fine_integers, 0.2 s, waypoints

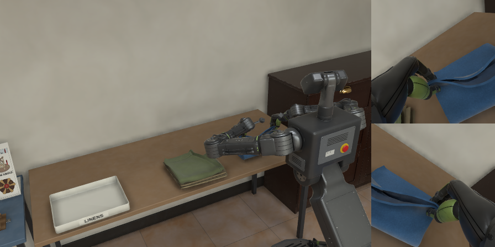R 517 -115 121, 20 16 -97, 98 5 21, 0, tips 15 36 126, 21 51 125, 4 51 127, -13 47 122, -28 49 109. L 525 108 121, 19 -16 -97, -98 6 -20, 0, tips 17 -36 125, 21 -52 126, 8 -50 127, -12 -47 121, -28 -49 109. Base. Camera -1015 1116 1166, 82 -35 -45, -42 -91 -6
51669,-11507,12146,21085,22471,4019,32,1482,3567,12559,2149,5061,12542,381,5137,12746,-1286,4702,12163,-2755,4920,10945,52464,10821,12064,-20965,22657,-3940,0,1661,-3595,12540,2053,-5152,12589,821,-5006,12684,-1227,-4708,12147,-2799,-4917,10929,0,0,0

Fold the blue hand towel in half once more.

54040,-11686,10879,21865,23062,2911,0,1966,7409,10688,1877,3211,11678,518,3784,12008,-1284,4689,12158,-2749,4917,10945,54740,10755,10828,-21659,23209,-2910,0,1915,-7291,10760,1935,-3261,11714,468,-3811,12017,-1226,-4704,12148,-2790,-4914,10930,2,2,1
